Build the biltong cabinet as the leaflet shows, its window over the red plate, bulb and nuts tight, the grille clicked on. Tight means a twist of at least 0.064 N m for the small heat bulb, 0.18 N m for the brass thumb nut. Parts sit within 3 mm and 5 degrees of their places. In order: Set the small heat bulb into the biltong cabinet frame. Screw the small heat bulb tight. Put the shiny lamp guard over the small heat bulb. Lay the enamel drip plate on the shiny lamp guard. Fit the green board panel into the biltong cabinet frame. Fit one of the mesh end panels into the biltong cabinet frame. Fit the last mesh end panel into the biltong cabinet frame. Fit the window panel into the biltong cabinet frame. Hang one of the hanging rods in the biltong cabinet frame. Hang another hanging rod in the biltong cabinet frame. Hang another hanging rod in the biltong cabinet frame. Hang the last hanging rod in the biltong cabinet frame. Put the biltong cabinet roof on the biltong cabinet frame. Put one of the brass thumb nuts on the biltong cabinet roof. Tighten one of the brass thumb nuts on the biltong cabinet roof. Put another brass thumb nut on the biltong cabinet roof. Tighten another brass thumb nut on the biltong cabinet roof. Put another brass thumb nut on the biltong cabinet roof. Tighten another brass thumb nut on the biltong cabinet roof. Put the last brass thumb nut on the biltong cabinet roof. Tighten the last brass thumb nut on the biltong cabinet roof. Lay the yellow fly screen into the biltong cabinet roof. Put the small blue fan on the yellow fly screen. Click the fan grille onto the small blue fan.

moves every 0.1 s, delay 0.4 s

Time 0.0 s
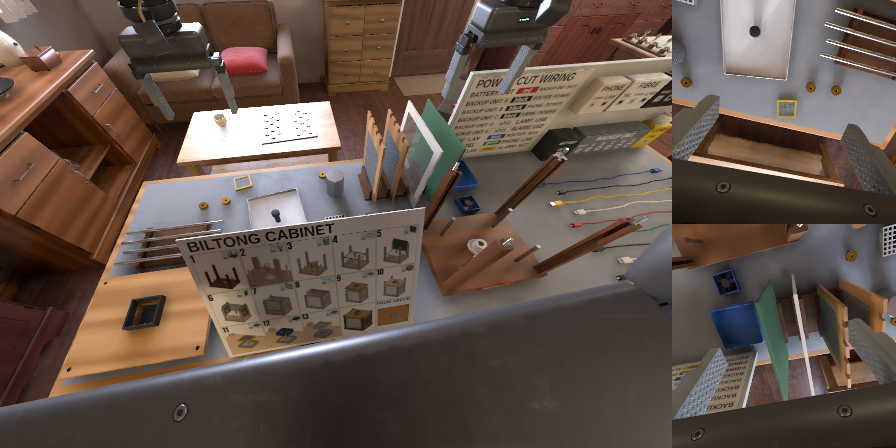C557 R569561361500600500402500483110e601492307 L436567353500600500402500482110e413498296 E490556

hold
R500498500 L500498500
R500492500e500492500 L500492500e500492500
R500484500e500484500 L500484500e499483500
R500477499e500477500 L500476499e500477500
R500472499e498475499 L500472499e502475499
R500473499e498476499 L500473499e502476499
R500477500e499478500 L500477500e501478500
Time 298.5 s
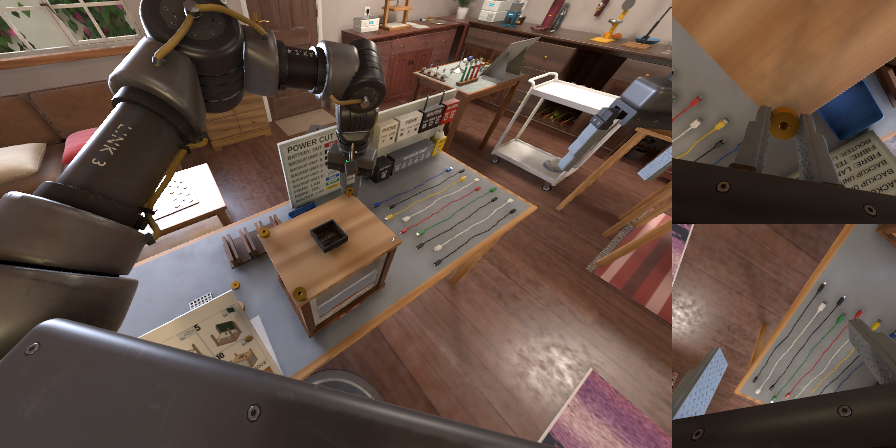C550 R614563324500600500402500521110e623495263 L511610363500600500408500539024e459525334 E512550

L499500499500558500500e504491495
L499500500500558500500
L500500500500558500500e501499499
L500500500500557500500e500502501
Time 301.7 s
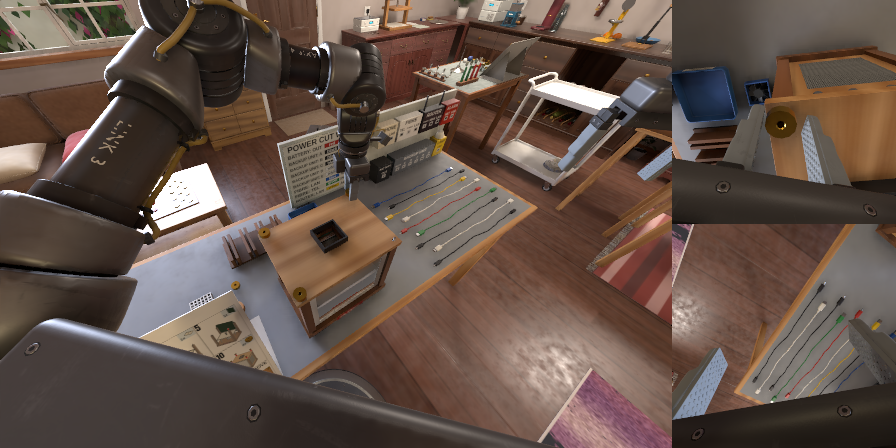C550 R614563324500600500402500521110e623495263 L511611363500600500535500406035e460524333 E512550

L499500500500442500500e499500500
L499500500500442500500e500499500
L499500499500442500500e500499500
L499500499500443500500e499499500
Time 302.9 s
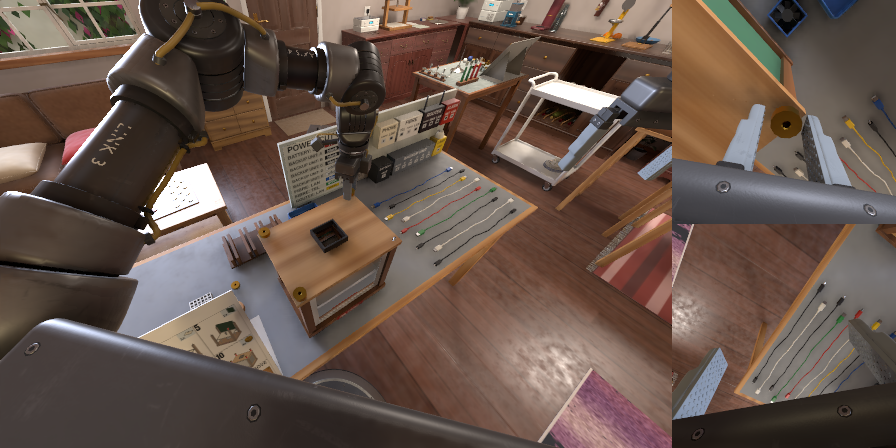C550 R614563324500600500402500521110e623494263 L511611363500600500528500596035e459525334 E512550

hold
hold
L500500500500523500478e502493497
L499500500500546500500
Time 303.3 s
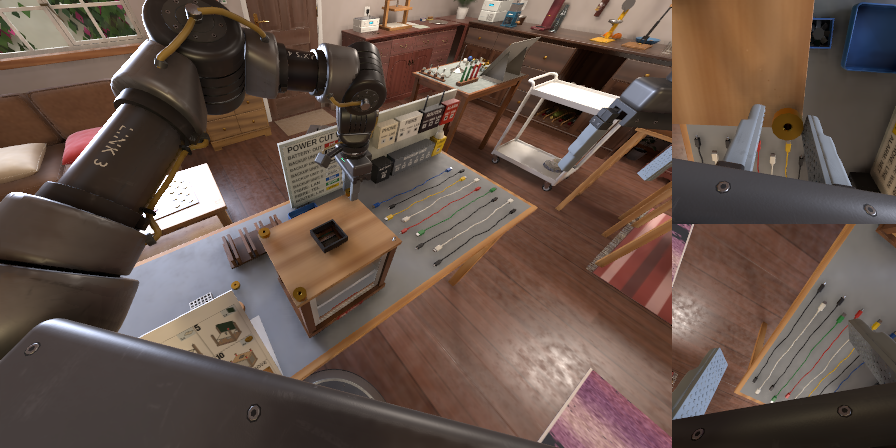C550 R614563324500600500402500521110e623495263 L511611363500600500459499591035e459526334 E512550

L499499500500557500500
L501499499499559500500e505486493
L501499498499559500500
L501499498500559500500
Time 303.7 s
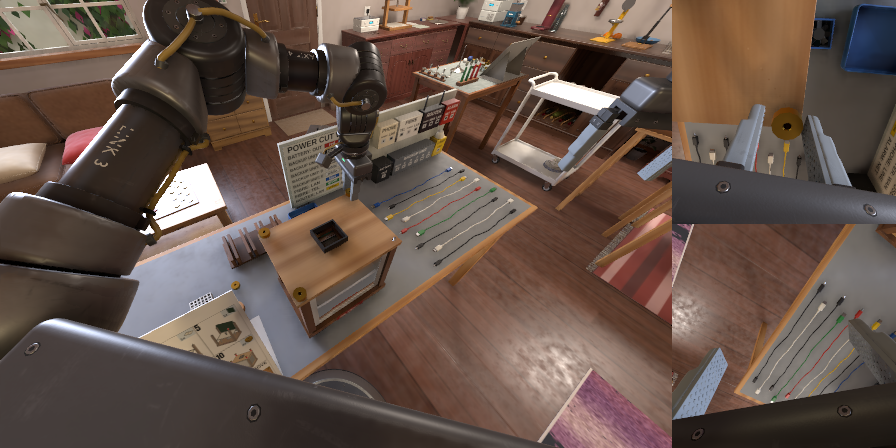C550 R614563324500600500402500521110e623495263 L511611363500600500467500594035e459525334 E512550

L501499498500558500500
L501499499500558500500e503496498
L500499499500558500500e501500500
L500499499500557500500e500501500
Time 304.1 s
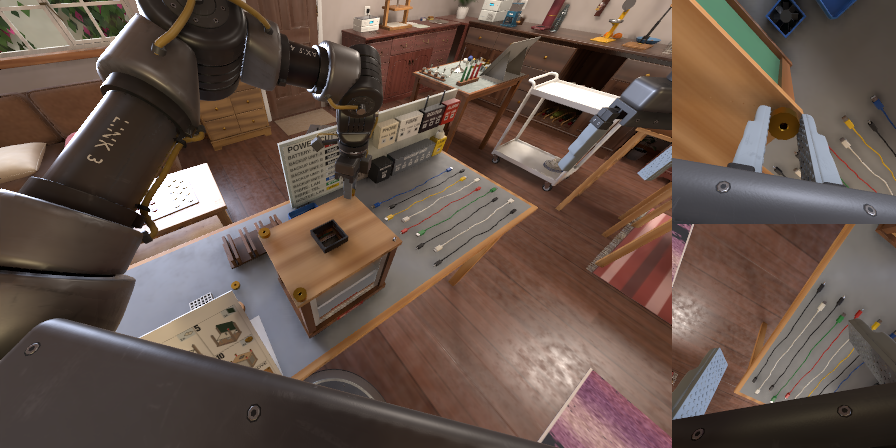C550 R614563324500600500402500521110e623494263 L511611364500600500548500588025e461520331 E512550

L500499499500557500500e500501500
L501499499500557500500e501500500
L501498498500558500500e502498499
L500498498500558500500e501499500
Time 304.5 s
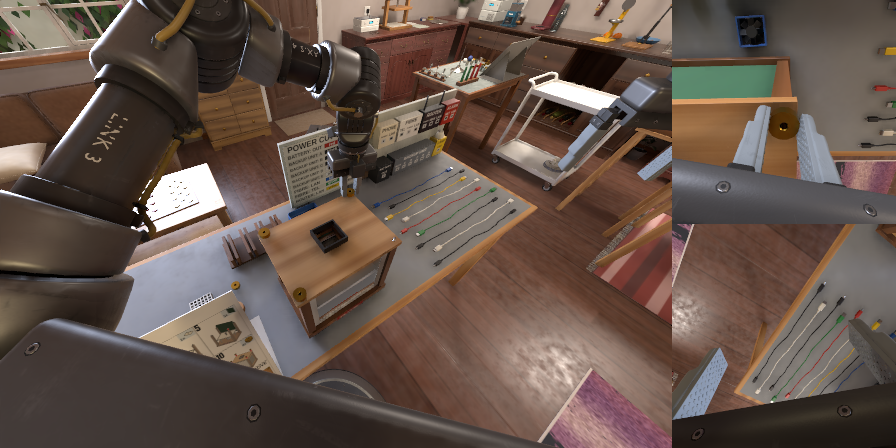C550 R614563324500600500402500521110e623495263 L511611364500600500597500523025e462518330 E512550

L501498498500558500500e500500500
L501498499500558500500e501500500
L501498499500559500500e501499499
L501498498500559500500e501498499
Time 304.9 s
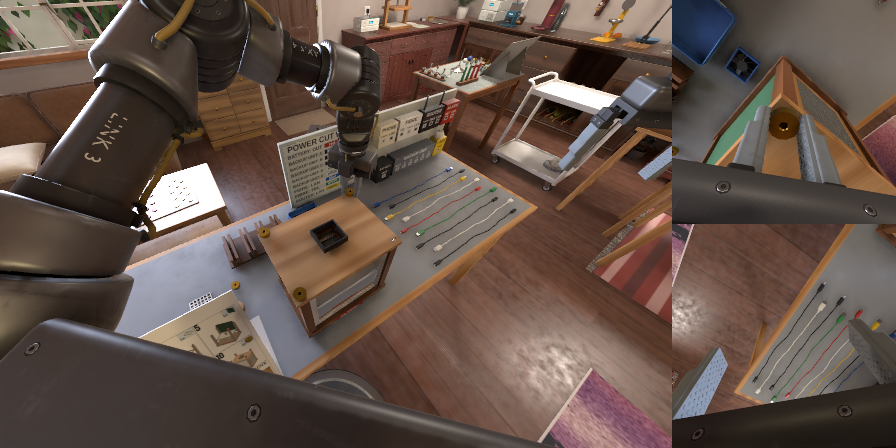C550 R614563324500600500402500521110e623494263 L511611364500600500583500444025e462517330 E512550

L501498498500558500500e501498499
L501498498500558500500e501498499
L501499498500558500500e500500500
L501499498500551500514
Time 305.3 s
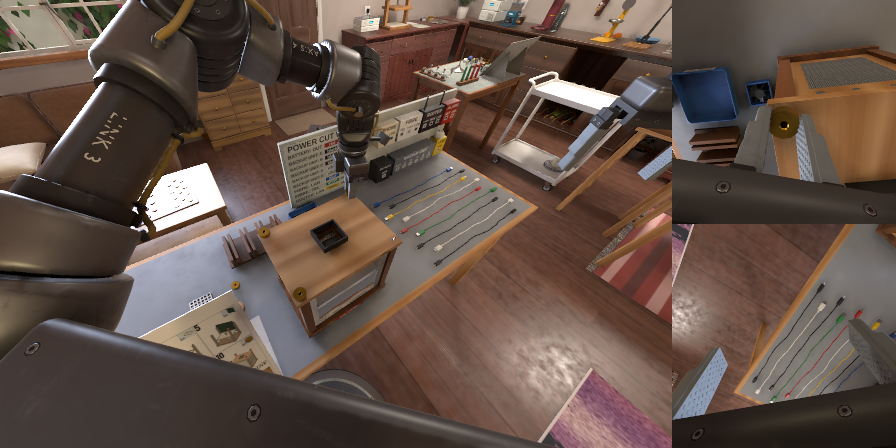C550 R614563324500600500402500521110e623494263 L511611364500600500513500401024e462517330 E512550

L501499498500512500511
L501499498500470500500
L500500500500446500500
L499501501500441500500
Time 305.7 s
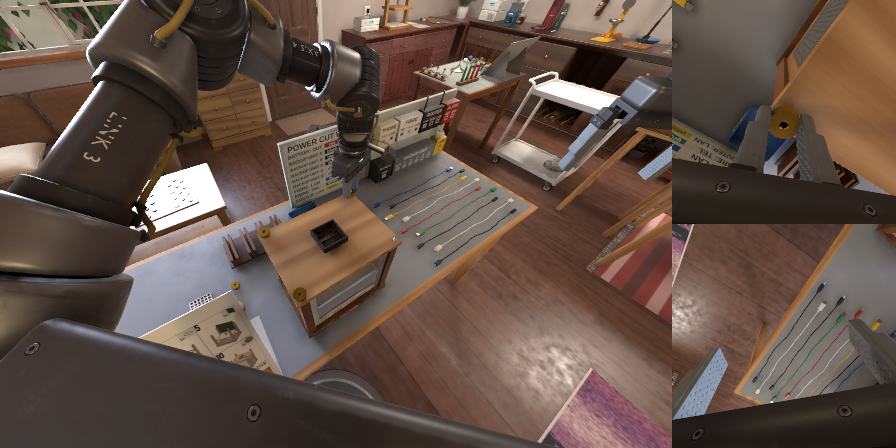C550 R614563324500600500402500521110e623494263 L511611364500600500435500424024e462517329 E512550

L499501501500442500500
L499500500500443500500
L500499500500442500500
L500499500500442500500e498507503
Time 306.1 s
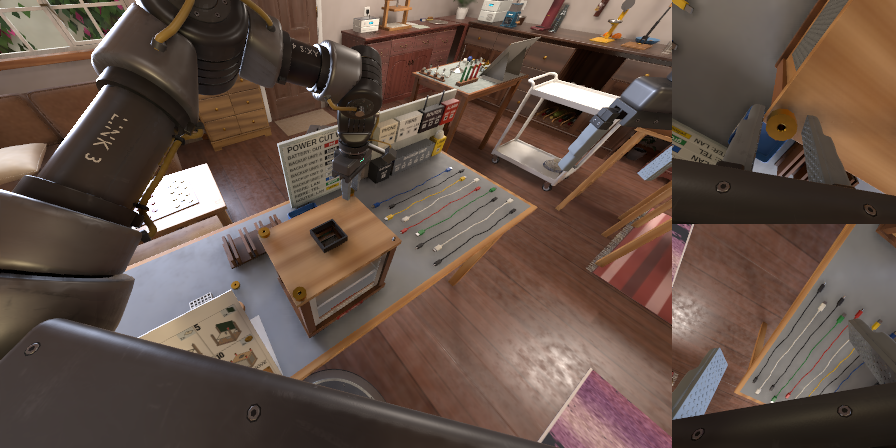C550 R614563324500600500402500521110e623495263 L511611364500600500453500412035e461519331 E512550

L500501500500442500500e500500500
L499500500500442500500e500499500
L499499500500443500500e500500500
L499499500500443500500e500500500
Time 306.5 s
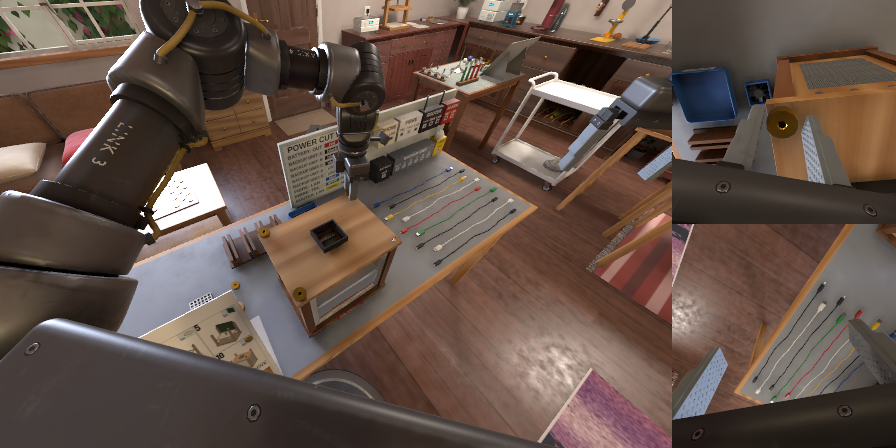C550 R614563324500600500402500521110e623495263 L511611364500600500534500406035e459525334 E512550

L499500500500442500500e500500500
L499500499500442500500e500499500
L499500499500442500500e500499500
L500500499500442500500e500500500
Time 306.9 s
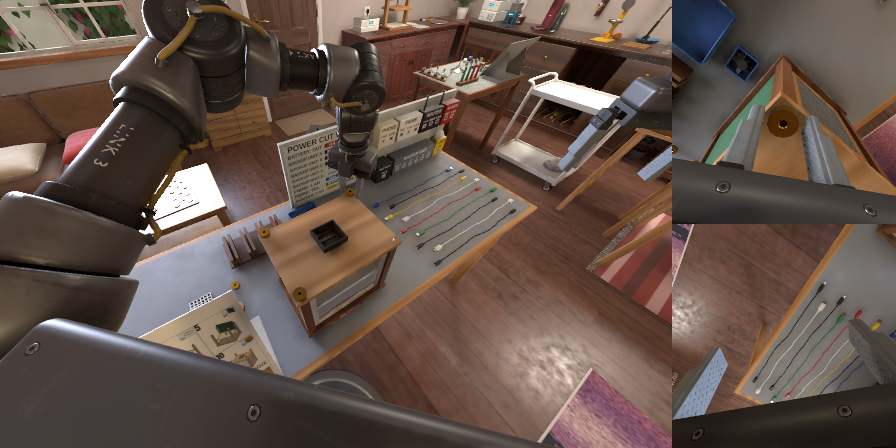C550 R614563324500600500402500521110e623495263 L511611364500600500593500462035e459525334 E512550

L500500499500443500500e500500500
L499500499500443500500e499502501
L499499499500441500500e499500500
L499500499500442500500e500499500
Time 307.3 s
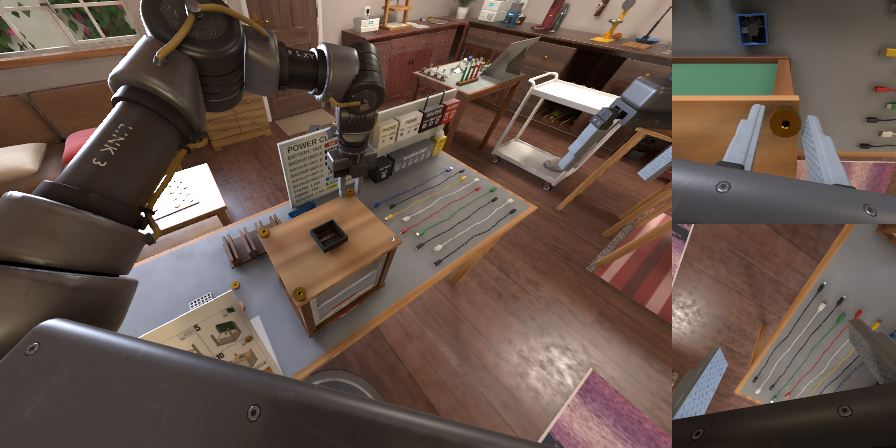C550 R614563324500600500402500521110e623495263 L511611364500600500590500544035e459525334 E512550

L500500499500443500500e501498499
L501500499500442500500e501498499
L501499500500441500500e501499499
L500499500500441500500e500502501
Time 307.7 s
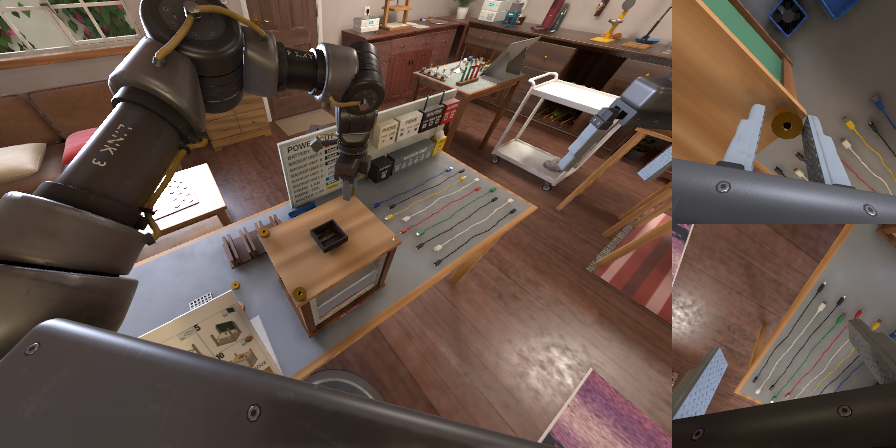C550 R614563324500600500402500521110e623495263 L511611363500600500527500596035e458525334 E512550

L500500500500442500500e498505502
L500500500500447500500e499503501
L500500500500465500500
hold
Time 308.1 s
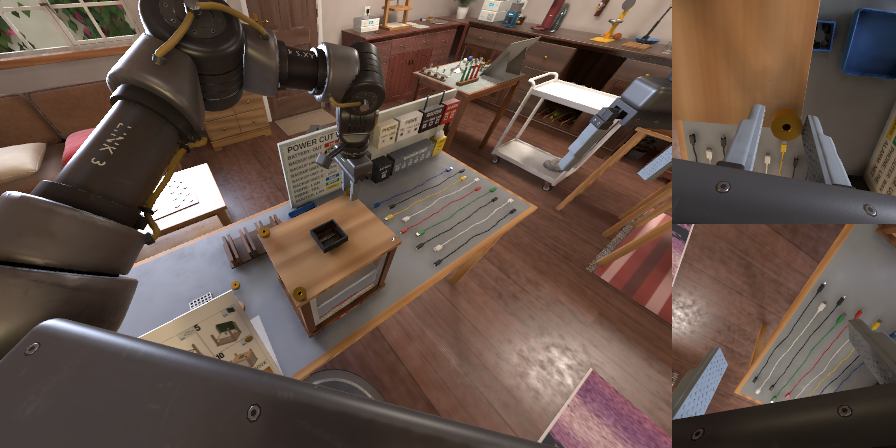C550 R614563324500600500402500521110e623494263 L511611363500600500447500585035e459524334 E512550

L500499500500498500500
hold
L500500500500504499478
L500500500500523499500e500494498
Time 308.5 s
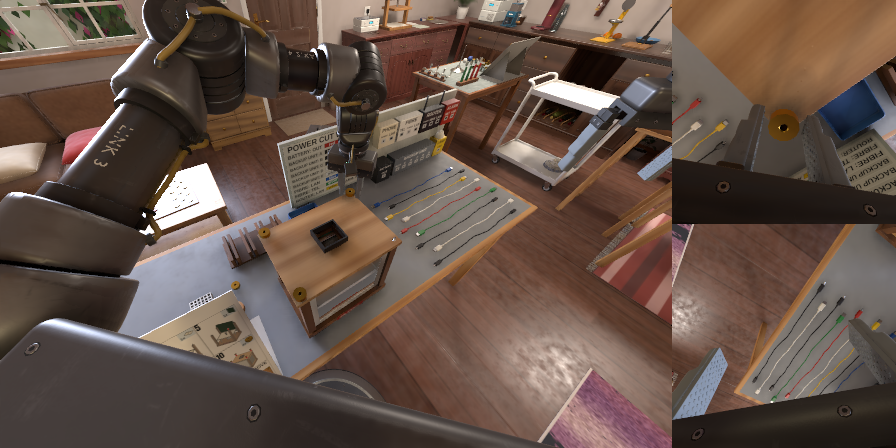C550 R614563324500600500402500521110e623495263 L511611363500600500405500530035e459526334 E512550

L500500500500544500500
L500499500500555500500
L500500500500558500500e505485493
L500500499500559500500
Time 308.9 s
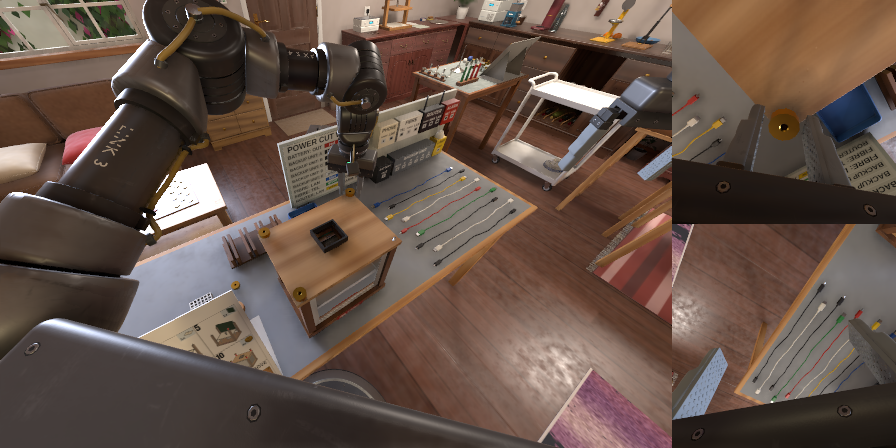C550 R614563324500600500402500521110e623495263 L511611363500600500405500530035e458526334 E512550

L501500499500559500500
L501500499500558500500e504494496
L502500499500557500500e502498498
L502500498500557500500
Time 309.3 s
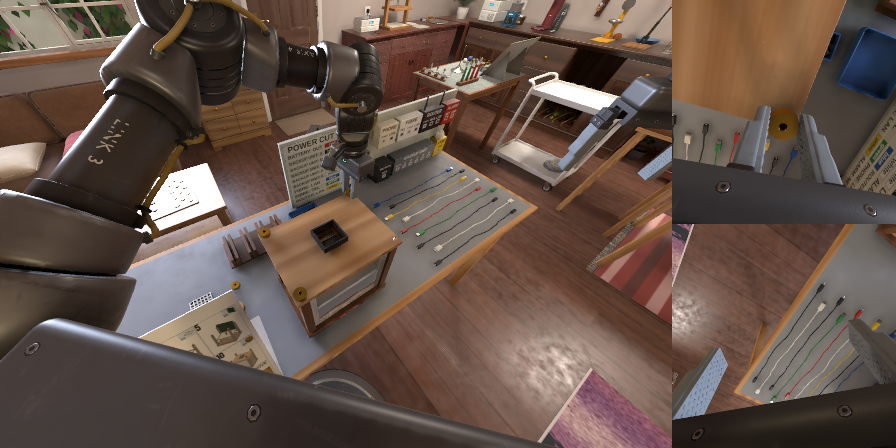C550 R614563324500600500402500521110e623494263 L511611363500600500447500585026e460521332 E512550

L502500498500558500500e501500500
L502500498500558500500e500502501
L502500497500558500500e499502501
L501500497500559500500e500500500
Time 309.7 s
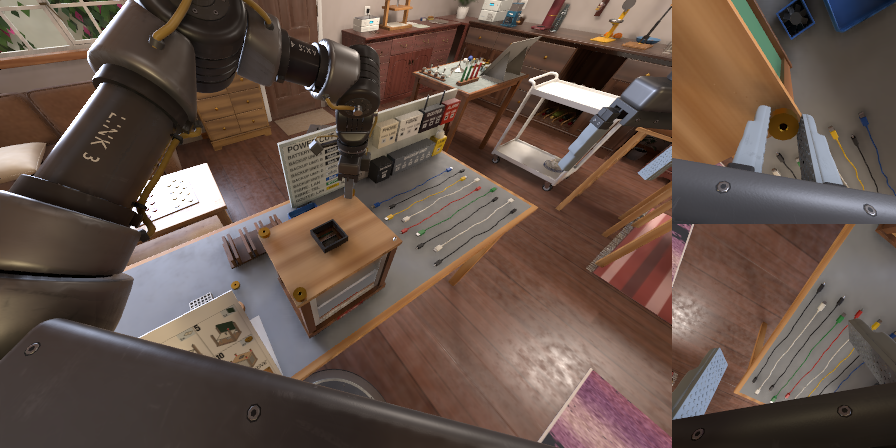C550 R614563324500600500402500521110e623494263 L511611364500600500528500596026e461518330 E512550

L501500497499559500500e500502501
L501500497499558500500e500502501
L500500497499558500500
L500500497499558500500e500500500
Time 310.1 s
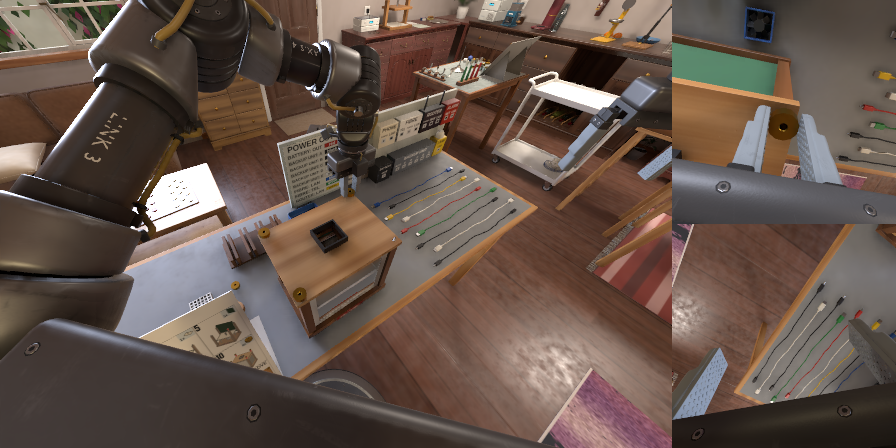C550 R614563324500600500402500521110e623494263 L511611364500600500590500544026e462517330 E512550

L500500497500558500500e499502501
L499500497500557500500e499501501
L499500497499558500500e500500500
L499500497500558501500e500501501
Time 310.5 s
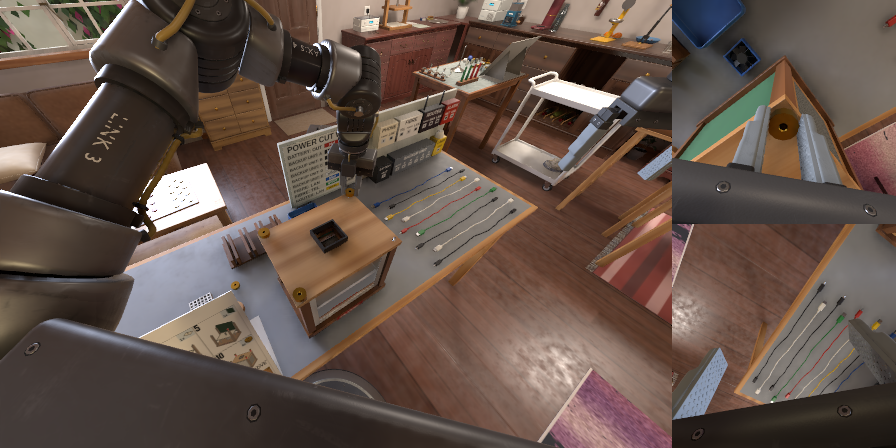C550 R614563324500600500402500521110e623494263 L511611364500600500592500462026e462517329 E512550

L498500498500557501500e500502501
L498500498500558501500
L498500498500558500500e501498499
L499500498500558501500
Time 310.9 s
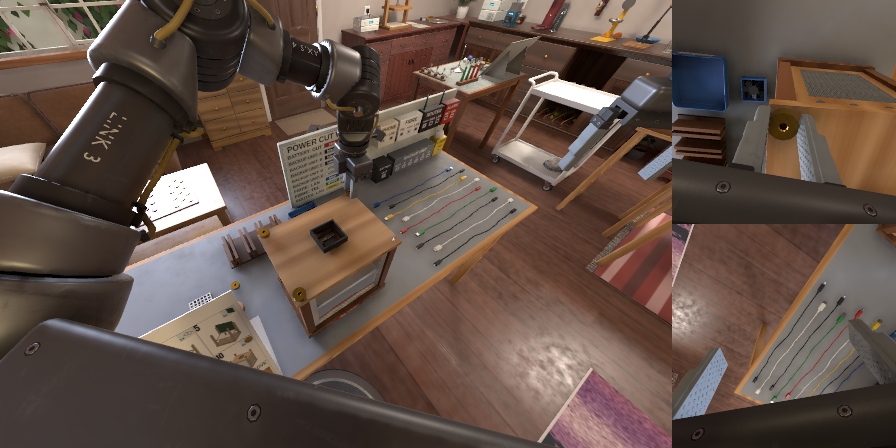C550 R614563324500600500402500521110e623494263 L511611364501600500533500405026e462517330 E512550

L499500499500549501515
L499500499500512500509
L500501500500469500500
L500501501500446500500
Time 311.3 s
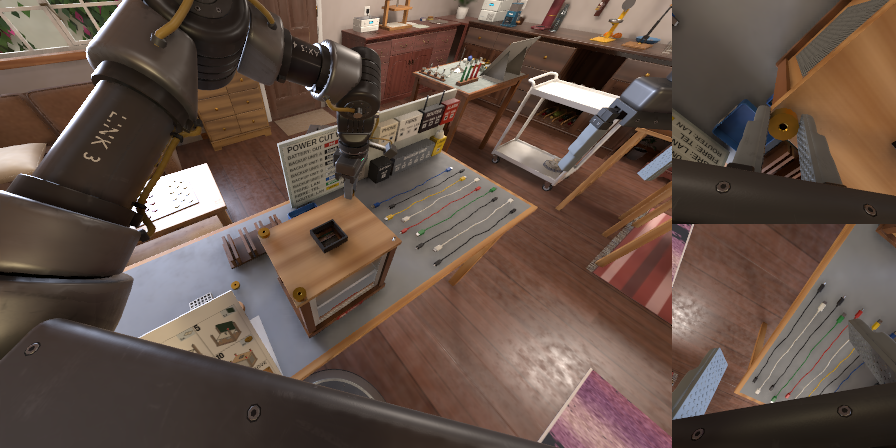C550 R614563324500600500402500521110e623495263 L511611364500600500452500413026e462517330 E512550

L500500501499442500500
L500500500500442500500
L500500500500443500500
L500500500500442500500
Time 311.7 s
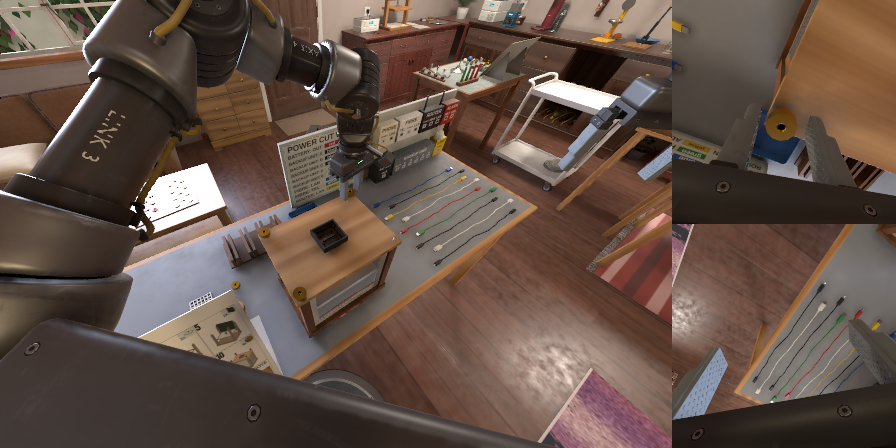C550 R614563324500600500402500521110e623495263 L511611363500600500436500423038e462517330 E512550

L500499500500443500500
L499500500500442500500e499506503
L499500501500442500500e500500500
L499500500500443500500e500499500
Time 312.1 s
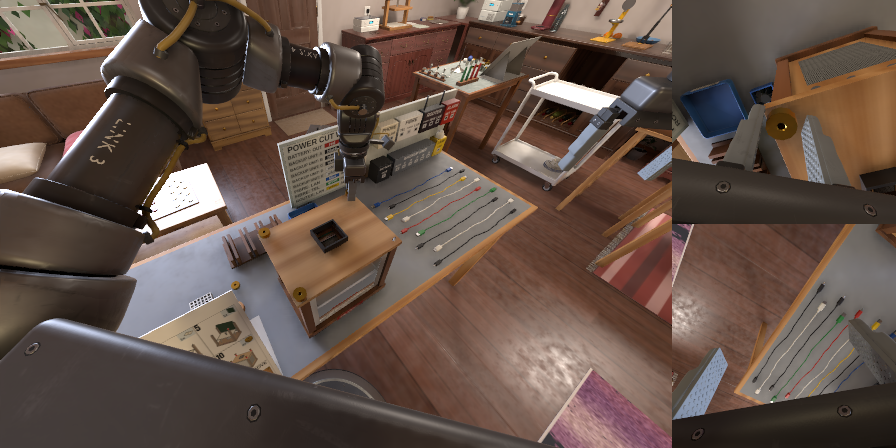C550 R614563324500600500402500521110e623494263 L512611364500600500514500401035e460522332 E512550

L499499500500443500500e500500500
L499500500500443500500e500500500
L499500501500441500500e500501500
L499500500500442500500e500500500
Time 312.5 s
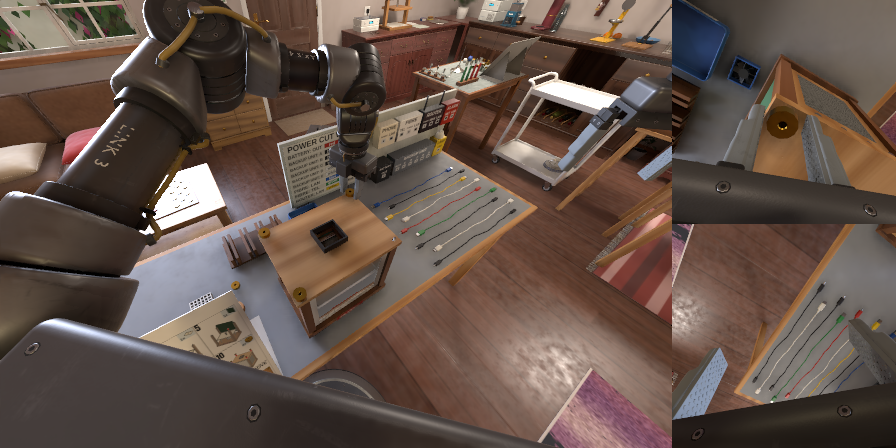C550 R614563324500600500402500521110e623495263 L511611364500600500583500444035e459525334 E512550

L499500500500443500500e500499500
L499499499500442500500e500501501
L500499499500442500500e500499500
L500500499500442500500e500500500
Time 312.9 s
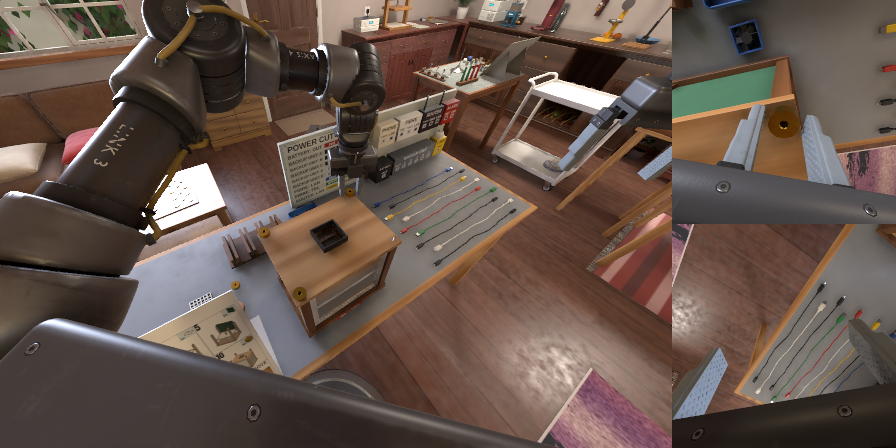C550 R614563324500600500402500521110e623494263 L511611364500600500597500525035e459525334 E512550

L500500499500442500500e501500500
L500500499500443500500e501501500
L501499500500447500500e501499499
L501500500500465500500
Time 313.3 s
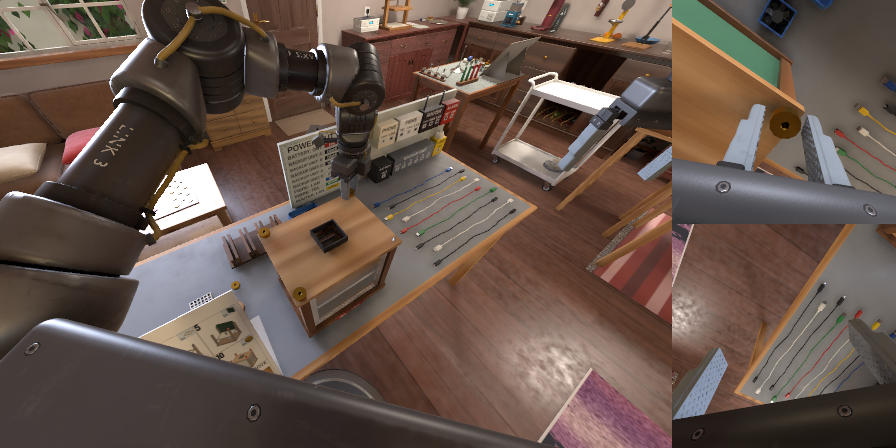C550 R614563324500600500402500521110e623495263 L511611364500600500547500588035e459525334 E512550

L500500500500486500500
hold
hold
L499500500500523500478
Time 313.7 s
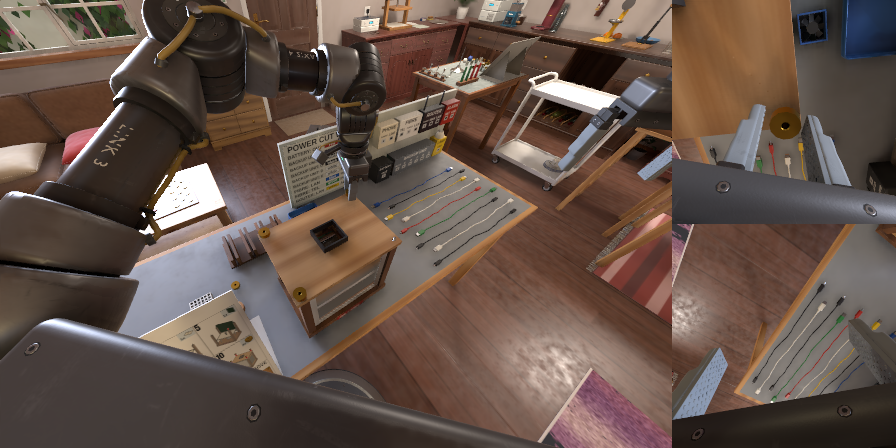C550 R614563324500600500402500521110e623495263 L511611363500600500468500595035e459525334 E512550

L499500500500546500500
L500500500500558500500
L500500499499559500500e505486493
L500500499500558500500
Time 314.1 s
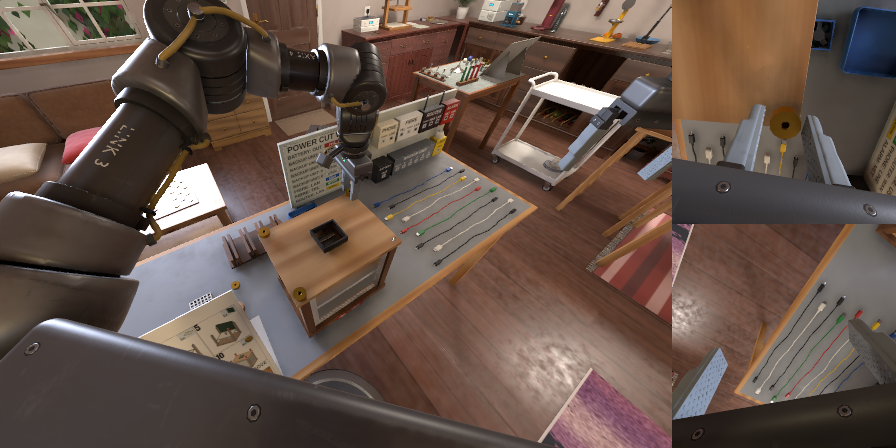C550 R614563324500600500402500521110e623495263 L511611364500600500457500590035e459526334 E512550

L500500499500558500500
L500500499500558500500
L500500499500557500500e502497498
L500500499500558500500e501500500
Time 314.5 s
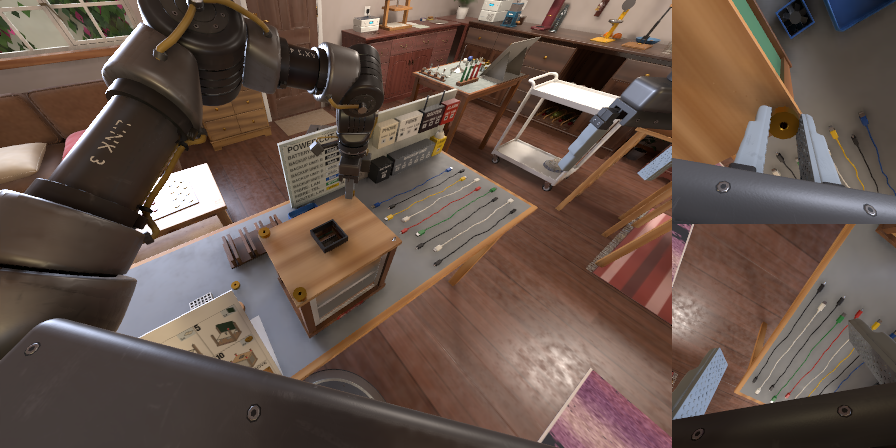C550 R614563324500600500402500521110e623495263 L511611364500600500529500596024e460521332 E512550

L500500499500558500500e500502501
L500500499500558500500e501502501
L500500499500557500500e500502501
L500500499500557500500e502499500
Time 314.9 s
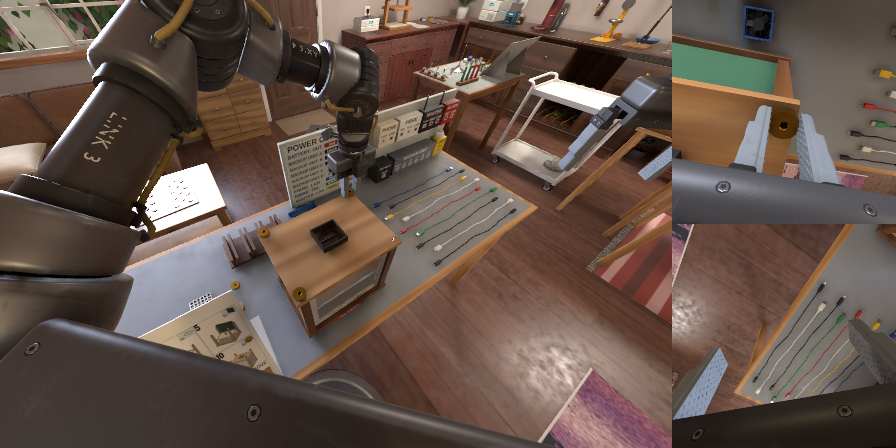C550 R614563324500600500402500521110e623494263 L511611364500600500590500543024e462517330 E512550

L501500499500558500500e502500500
L501500498500558500500e501501500
L500500498500559500500e500500500
L500500498500558500500e500499500
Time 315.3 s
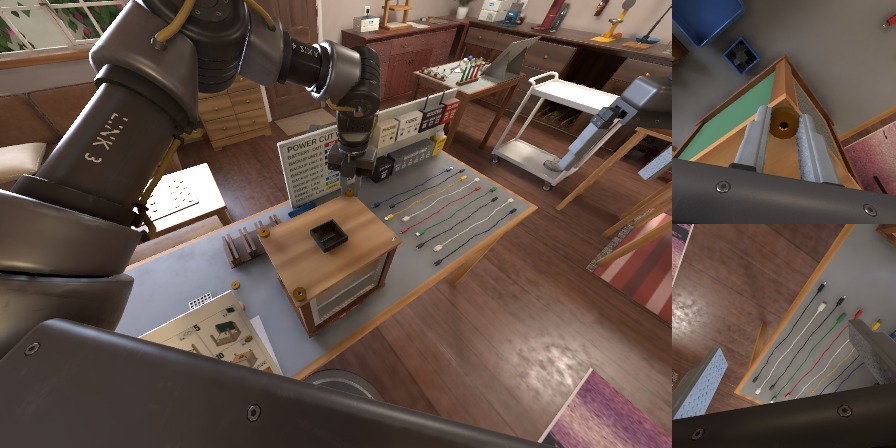C550 R614563324500600500402500521110e623494263 L511611364500600500593500462024e462518330 E512550

L500500498500558500500e499500500
L500500498500558500500e500499499
L500499498500558500500e500499499
L500499498500558500500e500500500
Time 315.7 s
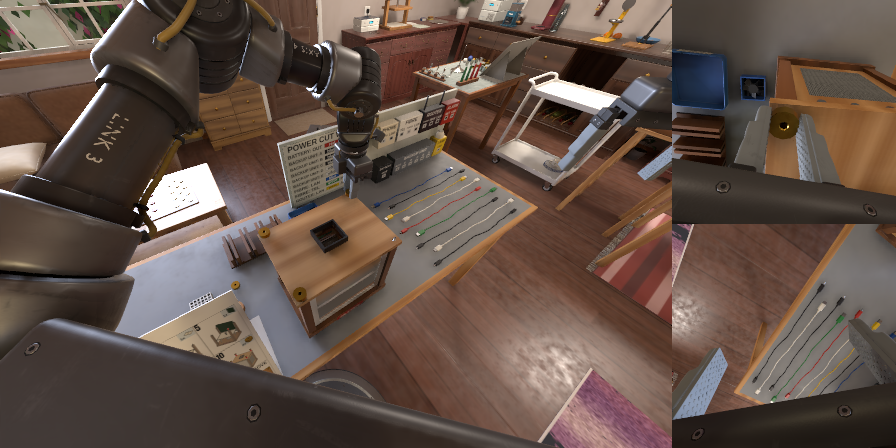C550 R614563324500600500402500521110e623494263 L511611364500600500533500406024e462518330 E512550

L500499499500550500515
L500500499500512500511
L500500499500469500500
L500499500500446500500
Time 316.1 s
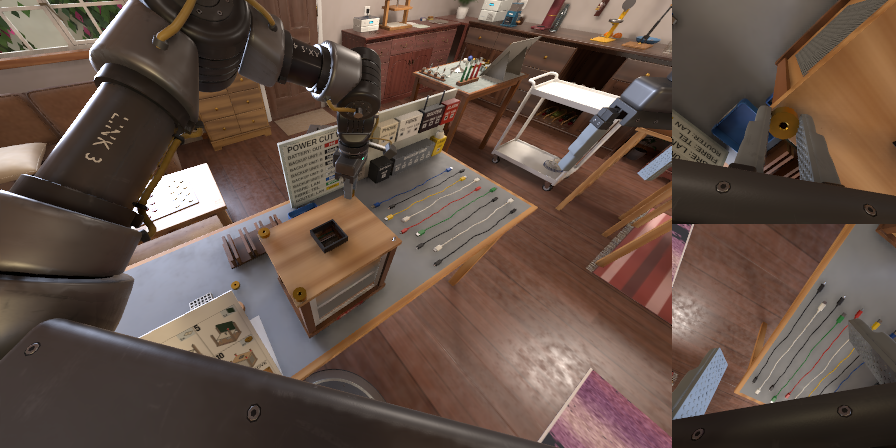C550 R614563324500600500402500521110e623494263 L511611364500600500452500412024e462517330 E512550

L500499501500442500500
L499500500500442500500
L499500500500442500500
L500500500500442500500
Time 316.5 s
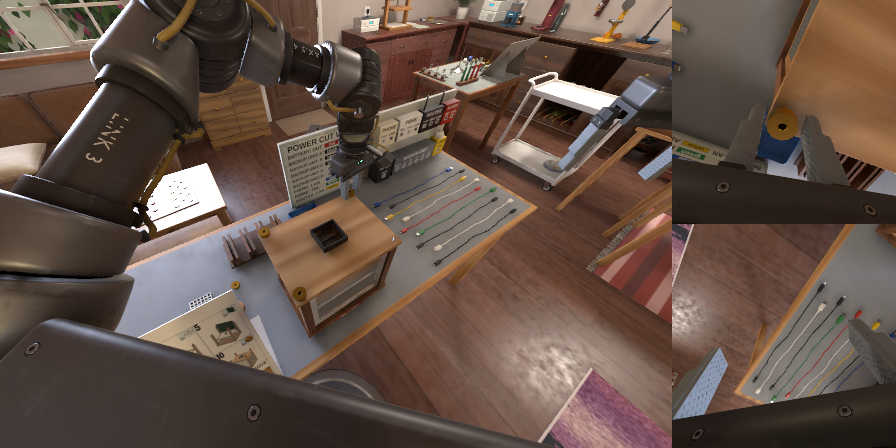C550 R614563324500600500402500521110e623494263 L511611363500600500436500423035e462518330 E512550

L500500500500442500500e499507503
L499500500500443500500e501499500
L499500500500443500500e500499500
L500500499500443500500e500500500
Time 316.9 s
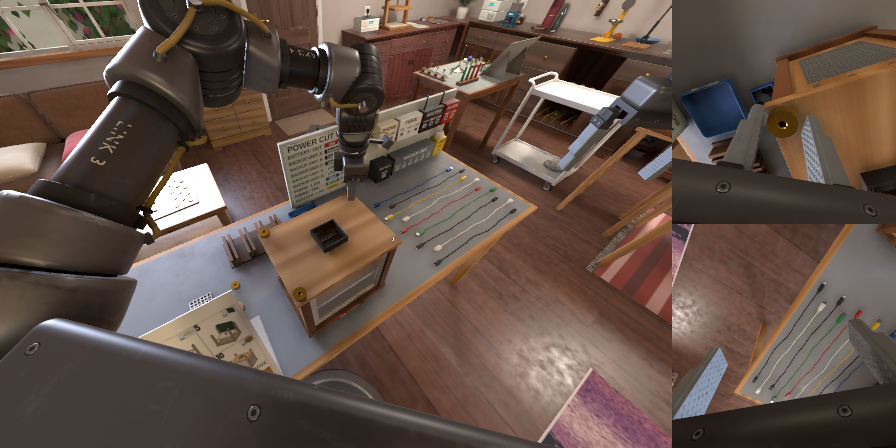C550 R614563324500600500402500521110e623494263 L511611364500600500514500401035e459524333 E512550

L500501500500443500500e501500500
L499500500500443500500e501501501
L499500500500442500500e500499500
L499500500500443500500e501498499
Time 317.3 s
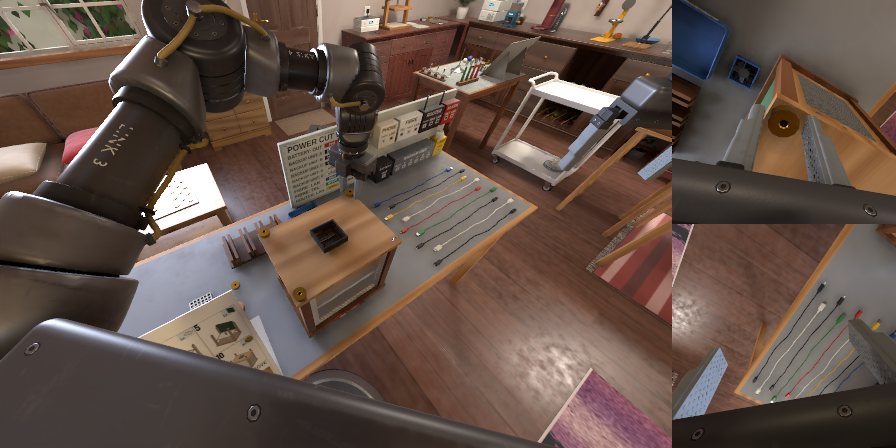C550 R614563324500600500402500521110e623494263 L511611364500600500583500444035e459525334 E512550

L500500499500442500500e501500500
L500500499500441500500e500500500
L499499499500442500500e500501501
L499499500500442500500e500500500
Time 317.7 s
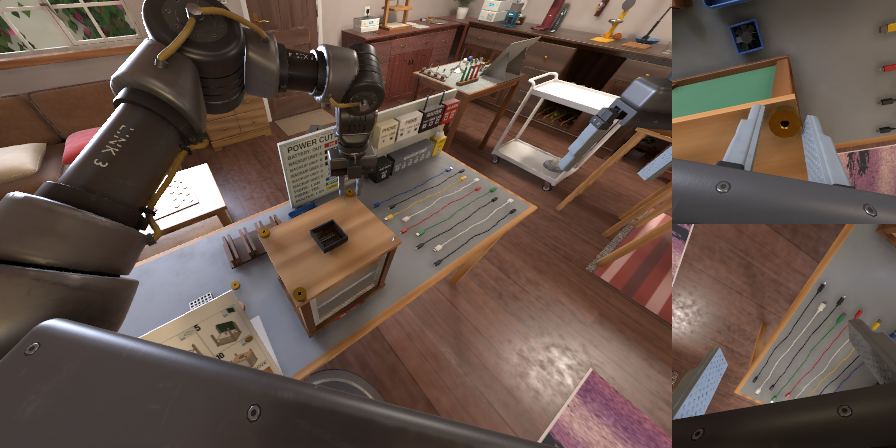C550 R614563324500600500402500521110e623495263 L511612364500600500597500524035e459526334 E512550

L500499500500443500500e501498499
L500500499500442500500e501498499
L500499499500442500500e500499500
L500500499500443500500e500500500
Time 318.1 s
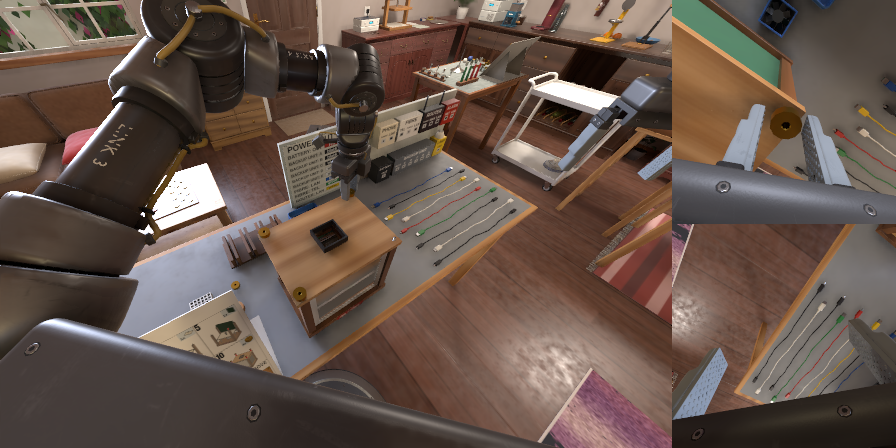C550 R614563324500600500402500521110e623495263 L511611363500600500546500589035e459525334 E512550

L500500499500442500500e500503501
L500500499500442500500e499506502
L500500500500445499500e499502501
L500500500500464499500
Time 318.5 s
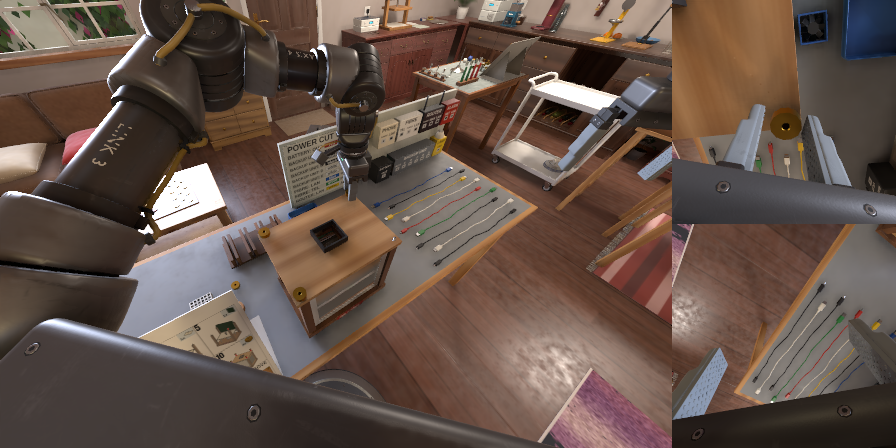C550 R614563324500600500402500521110e623495263 L511611363500600500466500594035e459525334 E512550

L500500500
hold
hold
hold
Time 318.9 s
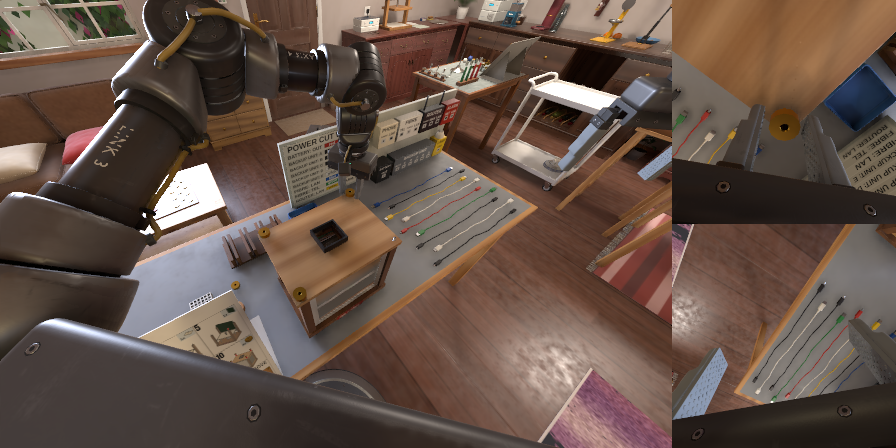C550 R614563324500600500402500521110e623494263 L511611363500600500408500539035e458526334 E512550

hold
L500500500500523500478
L499500500500546500500
L499500500500558501500e505485493
L500499500500559500500
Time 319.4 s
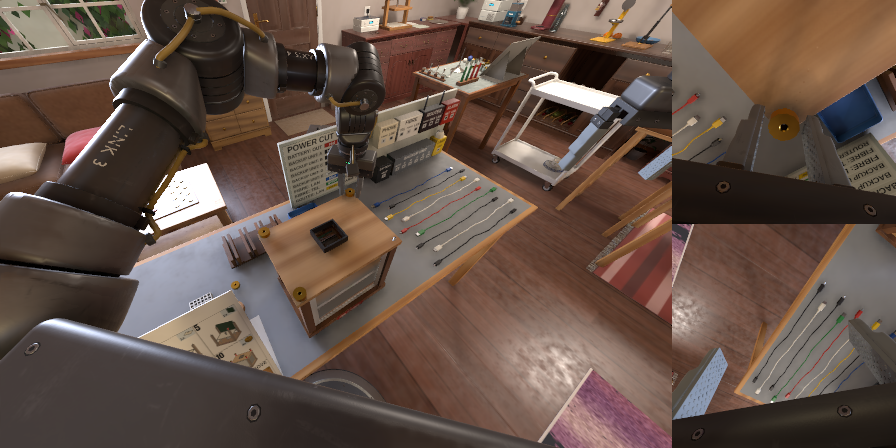C550 R614563324500600500402500521110e623494263 L511611363500600500404500528035e458526334 E512550

L501499499500557500500
L501499499500558500500
L501499499500558500500
L501500499500558500500e503496498
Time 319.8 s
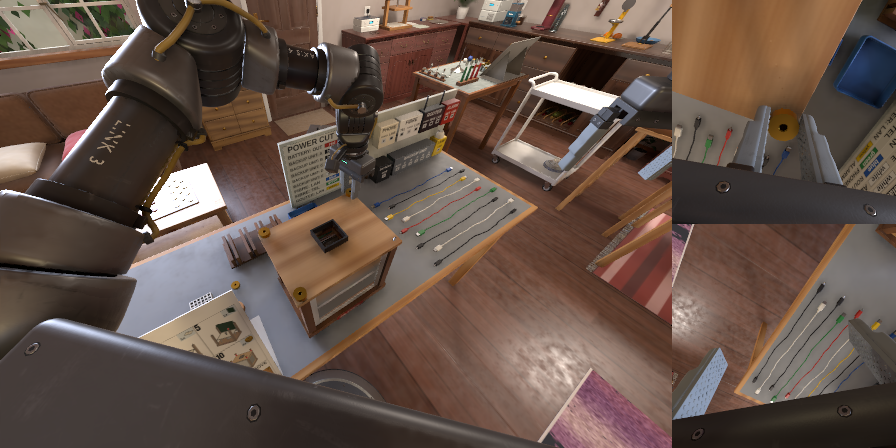C550 R614563324500600500402500521110e623494263 L511611363500600500439500579026e460523333 E512550

L501500499500557500500
L502500498500558500500e502500499
L502499498500558500500e501502500
L502499498500559500500e500502501
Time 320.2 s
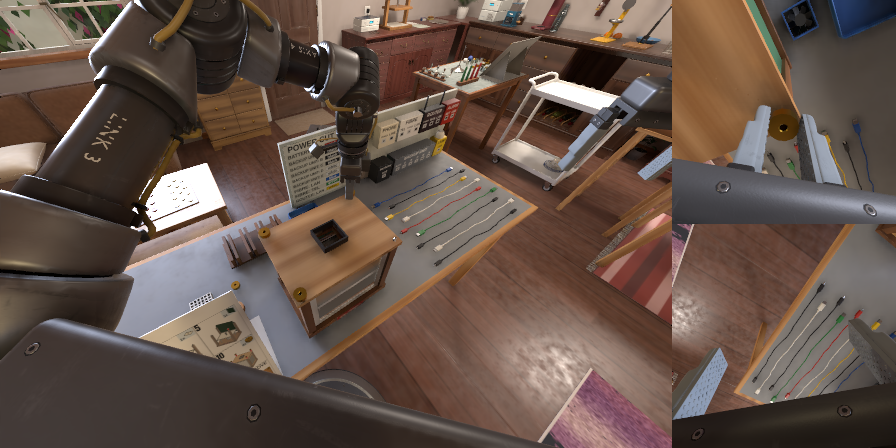C550 R614563324500600500402500521110e623494263 L511611364500600500518500598026e461518330 E512550

L501499498500559500500e500501501
L501499498500558500500e500501501
L501499497500557500500e500501500
L501499497500558500500
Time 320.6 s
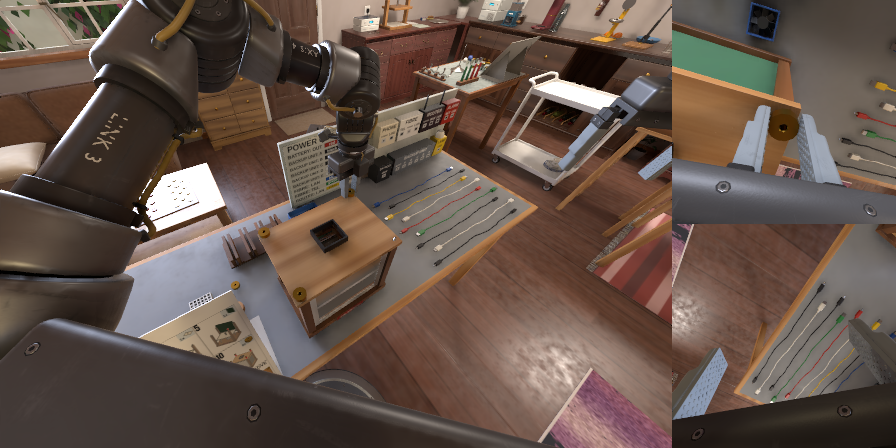C550 R614563324500600500402500521110e623494263 L511611364500600500585500552026e462518330 E512550

L501499497500559500500e502499499
L500499497500559500500e500501501
L500499497499558500500e500501501
L499499498500557501500e501500500
